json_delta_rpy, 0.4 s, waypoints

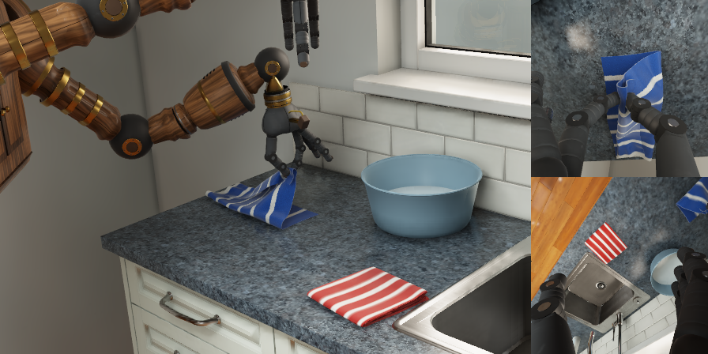R 687 30 445, 0 0 -100, 0 100 0, 126, tips 0 -75 145, 23 74 147, 0 74 147, -23 74 147. L 644 360 116, 10 -3 -99, -85 -52 -7, 0, tips 0 13 146, 23 -89 139, 0 -4 148, -23 -88 139. Camera 682 -1374 718, -5 94 -34, 100 3 -8

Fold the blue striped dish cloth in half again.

{"right": {"position": {"x": -1.3, "y": 1.0, "z": 0.5}}, "left": {"position": {"x": 27.2, "y": 9.6, "z": -40.0}, "rotation": {"roll": 1.7, "pitch": 5.5, "yaw": 7.7}, "thumb": {"thumb_x": 0.0, "thumb_y": -10.0, "thumb_z": -4.0}, "index": {"index_x": 0.0, "index_y": 10.4, "index_z": 5.2}, "middle": {"middle_x": 0.0, "middle_y": 14.0, "middle_z": -7.0}, "ring": {"ring_x": 0.0, "ring_y": 9.0, "ring_z": 5.6}}}
